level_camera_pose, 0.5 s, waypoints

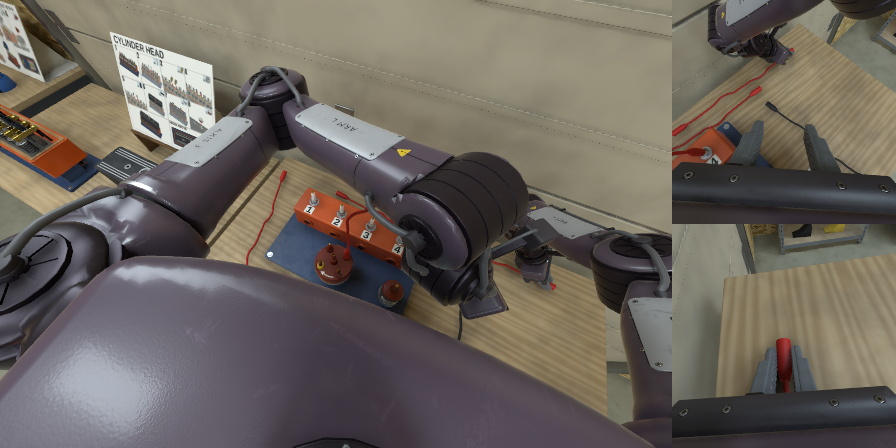R 607 681 177, 63 67 -40, -53 -1 -85, 16. L 239 391 108, 63 77 13, 21 0 -98, 46. Base. Camera 1518, 0 88 48, 100 0 0
R652670294563567460447499415016 L560598277563577513521500402046 B500500500

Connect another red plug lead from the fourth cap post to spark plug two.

R658624291581559498462550422000
